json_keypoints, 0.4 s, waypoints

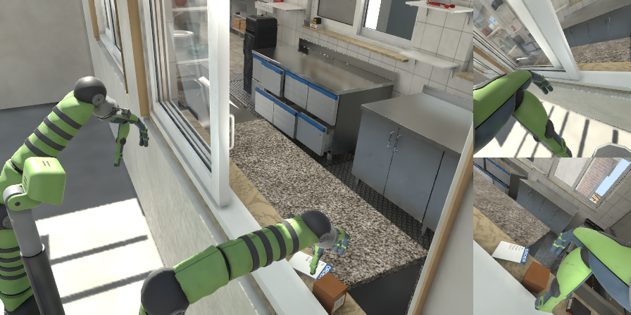R 385 -622 214, 12 2 -99, 87 -48 9, 99, tips 15 -16 143, 23 98 144, 6 99 144. L 360 -10 456, 0 0 -100, -100 0 0, 118, tips 15 27 141, 23 -110 144, 6 -110 144. Camera -494 -668 1028, 82 30 -49, 36 -93 1
{"right": {"points": [370.8, -624.9, 332.9, 333.1, -593.4, 208.3, 437.1, -650.5, 219.3], "thumb": [15.2, -15.8, 142.8], "index": [22.9, 98.2, 144.2], "middle": [6.1, 98.6, 143.7]}, "left": {"points": [360.4, -10.5, 576.0, 291.3, -10.4, 456.0, 429.4, -10.4, 455.9], "thumb": [15.1, 27.5, 140.9], "index": [23.1, -110.2, 143.8], "middle": [6.1, -110.3, 143.7]}}

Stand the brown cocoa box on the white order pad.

{"right": {"points": [397.6, -655.7, 249.3, 361.9, -622.3, 124.5, 463.7, -683.9, 136.2], "thumb": [15.3, -16.2, 142.7], "index": [22.8, 98.4, 144.2], "middle": [6.1, 98.8, 143.7]}, "left": {"points": [360.8, -10.3, 575.9, 291.7, -10.2, 455.9, 429.8, -10.2, 455.9]}}
